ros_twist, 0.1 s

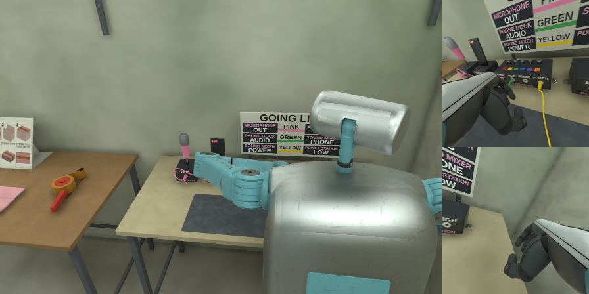R 467 -261 116, 31 15 -94, 80 -57 17, 11, tips 17 29 106, 17 66 108, 6 43 74. L 481 156 105, 26 -31 -92, -72 -70 4, 11, tips 17 -28 106, 17 -66 108, 6 -43 74. Base. Camera -622 170 967, 84 18 -51, 17 -98 -6

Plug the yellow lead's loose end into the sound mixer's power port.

right_twist: {linear: {x: 0.000, y: 0.000, z: 0.000}, angular: {x: 0.00, y: 0.00, z: 0.00}}
right_gripper: {position: 0.011}
right_thumb: {thumb_x: 0.000, thumb_y: 0.000, thumb_z: 0.000}
right_index: {index_x: 0.000, index_y: 0.000, index_z: 0.000}
right_middle: {middle_x: 0.000, middle_y: 0.000, middle_z: 0.000}
left_twist: {linear: {x: -0.080, y: 0.001, z: 0.041}, angular: {x: 0.61, y: -0.23, z: -0.30}}
left_gripper: {position: 0.011}
left_thumb: {thumb_x: 0.000, thumb_y: 0.000, thumb_z: 0.000}
left_index: {index_x: 0.000, index_y: 0.000, index_z: 0.000}
left_middle: {middle_x: 0.000, middle_y: 0.000, middle_z: 0.000}
cmd_vel: {linear: {x: 0.000, y: 0.000}, angular: {z: 0.00}}
